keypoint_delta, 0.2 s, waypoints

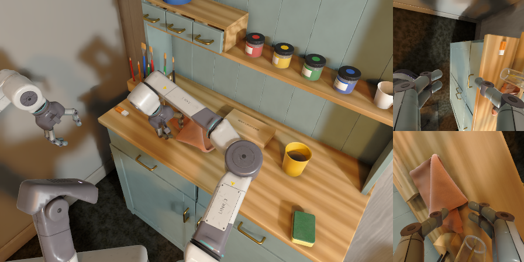R -70 842 816, 39 88 28, -80 47 -37, 35, tips 0 -27 146, 12 26 147, -12 26 147. L -418 767 727, 21 94 27, 57 -34 74, 61, tips 0 39 145, 12 -38 147, -12 -39 147. Camera 1727, 1 72 69, 100 -2 0

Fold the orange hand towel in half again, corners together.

R501501500499499500500499499t500500500i500500500m500500500 L500500500498501496503498503i500499500m500500500
